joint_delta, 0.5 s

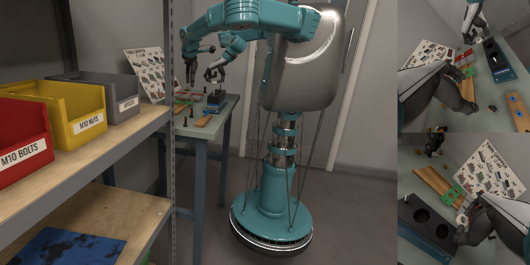R joints 84 25 -99 133 40 -104 114, 375 -73 963, 0 0 -100, 99 -16 0, 15, tips 17 25 106, 18 66 108, 6 44 64. L joints 105 49 -111 106 109 -41 -28, 461 137 1004, 0 0 -100, -27 96 0, 70, tips 15 -4 124, 21 -89 125, 4 -89 125. Torso joints 342. Base. Camera 286 1223 1210, 11 -92 -37, -99 -13 3

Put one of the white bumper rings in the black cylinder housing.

R500424441487493487582496t500501499i500496499m500500500 L501500500501500500501501t500499500i500499500m500499500 B500500500
